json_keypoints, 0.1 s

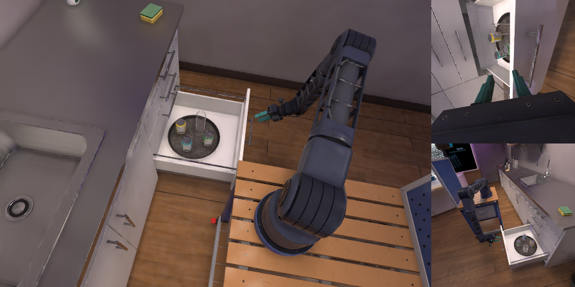R 188 -738 335, 80 9 -59, -57 -18 -80, 40. Camera 402 158 1469, 0 -51 -86, -98 -15 9
{"arm": {"points": [91.6, -749.5, 406.1, 204.6, -732.8, 358.8, 170.6, -743.7, 311.1]}}

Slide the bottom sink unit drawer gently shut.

{"arm": {"points": [61.7, -736.1, 371.0, 179.1, -730.1, 332.7, 147.7, -733.8, 282.2]}}
